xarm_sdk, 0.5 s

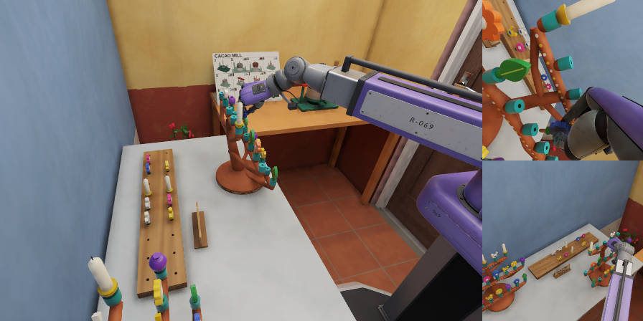R 503 -525 1072, 9 -54 -84, 100 6 7, 0, tips 15 41 122, 16 61 122, 7 32 71, -8 29 64, -17 31 56. Base. Camera 683 267 1468, -17 -78 -60, -98 18 4
arm.set_servo_cartesian([502.7, -524.5, 1072.4, 175.3, 32.9, 91.1])
arm.set_gripper_position(0)
arm.move_thumb(15.0, 41.3, 121.6)
arm.move_index(15.9, 61.0, 122.0)
arm.move_middle(6.7, 32.5, 70.9)
arm.move_ring(-7.8, 29.0, 63.9)
arm.move_little(-17.3, 31.1, 56.3)
base.move(0.0, 0.0, 0.0)

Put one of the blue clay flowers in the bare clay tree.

arm.set_servo_cartesian([503.2, -525.1, 1070.2, 175.3, 33.0, 91.0])
arm.move_thumb(17.0, 56.3, 115.6)
arm.move_index(17.9, 46.8, 118.0)
arm.move_middle(6.7, 32.7, 71.1)
arm.move_ring(-8.1, 29.2, 63.1)
arm.move_little(-16.8, 31.2, 56.8)
base.move(-0.1, 0.3, 0.0)
